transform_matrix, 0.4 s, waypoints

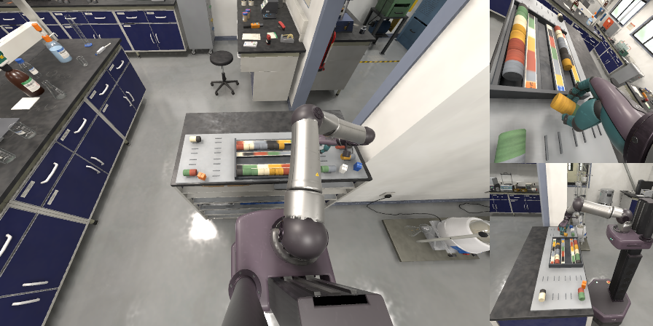R 511 -251 63, 7 12 -99, 53 84 14, 30, tips 15 25 124, 23 69 125, 6 69 125, -10 40 59, -21 40 54. Base. Camera 11 149 797, 51 -2 -86, -4 -100 0
matrix: -0.845 0.529 0.073 0.511 0.534 0.836 0.123 -0.251 0.003 0.143 -0.990 0.063; gripper: 0.030; thumb: 0.015 0.025 0.124; index: 0.023 0.069 0.125; middle: 0.006 0.069 0.125; ring: -0.010 0.040 0.059; little: -0.021 0.040 0.054
base: 0.000 0.000 0.000

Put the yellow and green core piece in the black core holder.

matrix: -0.516 0.855 0.056 0.536 0.856 0.515 0.034 -0.199 0.000 0.066 -0.998 0.092; gripper: 0.015; thumb: 0.018 0.054 0.113; index: 0.021 0.053 0.120; middle: 0.006 0.054 0.120; ring: -0.010 0.041 0.057; little: -0.021 0.041 0.051
